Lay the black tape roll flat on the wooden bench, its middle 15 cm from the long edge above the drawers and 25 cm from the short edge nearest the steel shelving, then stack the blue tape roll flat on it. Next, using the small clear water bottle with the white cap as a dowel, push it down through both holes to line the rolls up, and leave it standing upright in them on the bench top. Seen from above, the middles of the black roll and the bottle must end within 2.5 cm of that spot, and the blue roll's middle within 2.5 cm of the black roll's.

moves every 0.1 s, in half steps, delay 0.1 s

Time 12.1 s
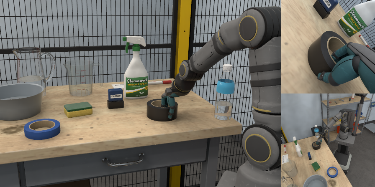C518 R529604510500600502456498590016t513525605i517553605m503554605e570518425

Rt500499500i500502500m500503500
Rt500494500i500506500m500506500
Rt500487499i501511500m500511500
Rt500484500i501515500m500515500
Rt500487500i501513500m501513500
Rm501507500
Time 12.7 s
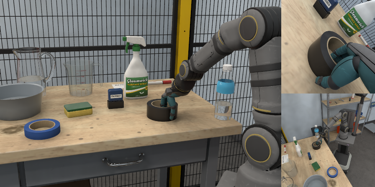C518 R529604510500600502456498590042t513512604i517566606m503567605e570518425

Ri500503500
hold
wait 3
R499496502
R499484502e500484500
R499466502e500466500
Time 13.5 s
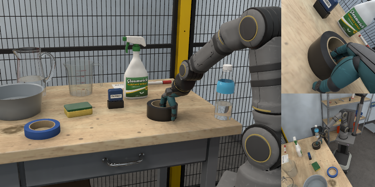C518 R529604510500600502456498590052t513507605i518572606m504572605e570518425

R500446500e501450498
R500432500e503442495
R500432500e502440497
R499434502e501440498
R499440502e500442500
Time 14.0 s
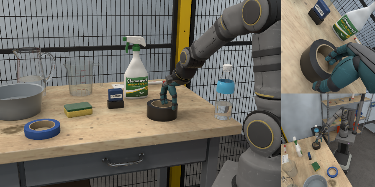C518 R529593510500600502456498590052t513507605i518572606m504572605e571509424

R499442502e500444500
R500452500e498446503
R500468500e495454507
R500484500e495472507
Re498488503
